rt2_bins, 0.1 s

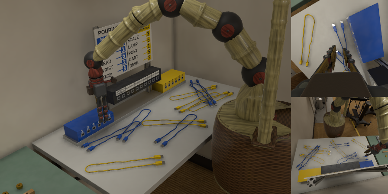R 692 169 147, -1 -1 -100, 80 -60 -1, 25. Base. Camera -66 1212 864, 40 -80 -44, -90 -42 -6

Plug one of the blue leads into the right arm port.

0 135 137 118 128 128 136 207 128 128 128
